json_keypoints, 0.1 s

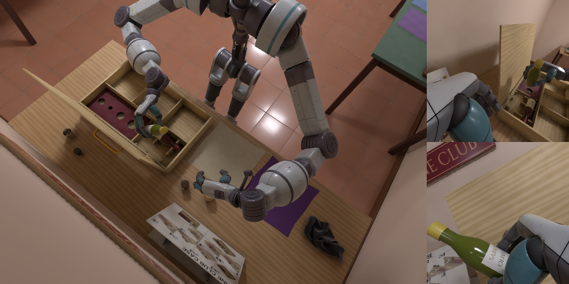R 585 -27 1074, 41 79 -46, 91 -36 21, 32, tips 21 29 152, 29 82 154, 5 81 154. L 601 300 1143, -53 -42 -74, -70 71 11, 60, tips 21 -18 153, 30 -98 154, 6 -98 155. Base. Camera 906 426 2197, -36 -18 -91, -59 80 8
{"right": {"points": [535.5, -121.1, 1129.5, 561.3, -17.4, 1069.0, 608.9, -36.1, 1079.8], "thumb": [21.0, 29.0, 152.4], "index": [29.5, 82.0, 154.2], "middle": [5.4, 81.4, 154.1]}, "left": {"points": [664.8, 350.0, 1231.5, 572.8, 328.1, 1147.4, 629.0, 271.6, 1138.9], "thumb": [21.3, -17.6, 153.1], "index": [29.7, -98.0, 154.4], "middle": [5.6, -98.3, 154.6]}, "base": [0.0, 0.0, 0.000]}

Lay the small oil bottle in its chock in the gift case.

{"right": {"points": [535.5, -123.2, 1133.5, 566.0, -29.1, 1063.0, 600.3, -41.0, 1071.8], "thumb": [25.1, 62.0, 142.5], "index": [29.1, 58.1, 146.1], "middle": [6.0, 68.9, 149.3]}, "left": {"points": [664.5, 350.1, 1232.7, 572.7, 328.2, 1148.5, 628.8, 271.7, 1140.1], "thumb": [21.4, -17.9, 153.1], "index": [29.7, -97.7, 154.4], "middle": [5.6, -98.4, 154.6]}, "base": [0.1, 0.0, 0.000]}
